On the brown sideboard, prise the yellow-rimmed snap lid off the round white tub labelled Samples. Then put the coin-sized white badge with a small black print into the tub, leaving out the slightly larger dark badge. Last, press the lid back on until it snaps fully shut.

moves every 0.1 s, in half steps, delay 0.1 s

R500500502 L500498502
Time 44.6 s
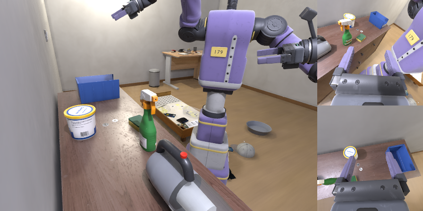C523 R452490458417550476466488593068e525452429 L576517384413521544541483590068e648530404

R500502502 L500502502
R502508502e498516492 L502510504e500508498
R502518504e497530490 L502518504e502516496
R500528502e495538490 L500528502e500526494
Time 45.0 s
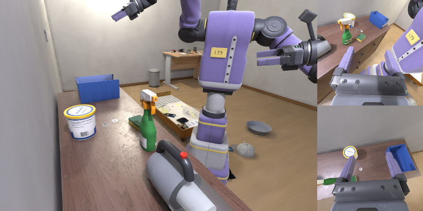C523 R452491458417550476466488593068e525453428 L576519384413521544541483590068e648531404

R500536502e495544490 L500536502e500534496
R500544502e493548490 L502544502e502540498
R500552502e489552487 L502552502e502542500
R502546502e491548489 L500546502e500540498
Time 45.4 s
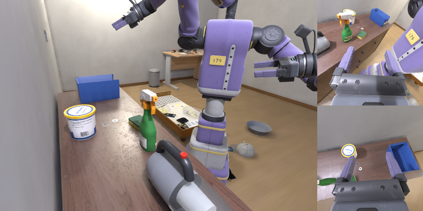C523 R452501458417550476466488593068e523462427 L576528384413521544541483590068e649538404

R502540504e496544492 L500538502e498538496
R500538504e496544492 L502536502e500538494
R500540502e496546492 L502538504e500540494
R502540502e497546490 L500540504e500542496
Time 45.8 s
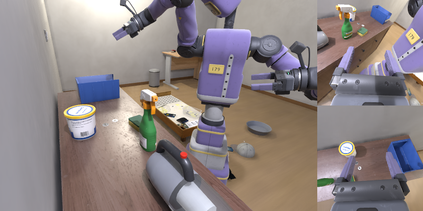C523 R452510458417550476466488593068e521472425 L576537384413521544541483590068e650547404

R502542502e495546490 L500542502e500540496
R500540502e496544492 L502540502e500538496
R500538502e496544492 L502540502e500540496
R500538504e497544490 L500538502e498540494
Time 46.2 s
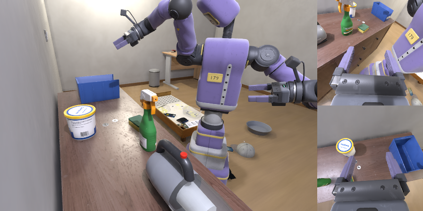C523 R452519458417550476466488593068e520481424 L576547384413521544541483590068e651556403

R500540504e495546492 L500538502e498540494
R502540502e495546490 L502540502e500540496
R502538502e497544490 L502538502e500538496
R500538502e496544492 L500536504e500538494
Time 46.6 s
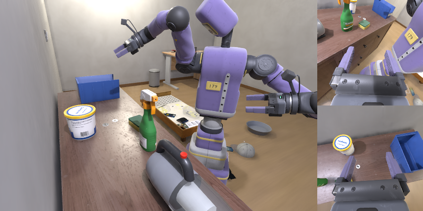C523 R452528458417550476466488593068e518491423 L576556384413521543541483590068e652565403

R500540502e495546492 L500540504e500540494
R500542504e495546490 L502542502e500542496
R502540504e495546492 L502540502e500542494
R502540504e495546490 L500540502e500540494
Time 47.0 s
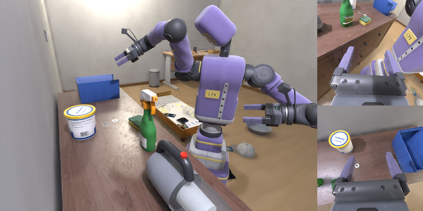C523 R452538458417550476466488593068e516500422 L576565384413521544541483590068e652573402

R500540502e493546490 L500540504e500540494
R500538502e495544490 L502538504e502538496
R502532504e496542492 L502530502e502536492
R502524504e498538492 L502522502e501530490
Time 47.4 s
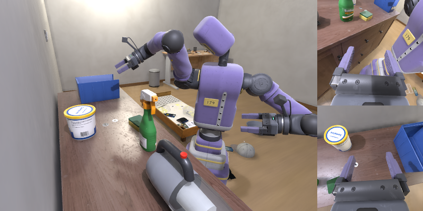C523 R452546458417550476466488593068e515509421 L576574384413521543541483590068e653582402

R500514504e498524492 L502512504e500518494
Re498510494 Le498504498
hold
R502500502
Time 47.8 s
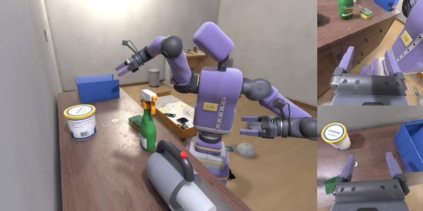C523 R452549458417550476466488593068e514514421 L576576384413522543541483590068e654585401

hold
hold
R500502500506488504460 L494498502492498504460
R500504500512474507460 L486494501482496507460
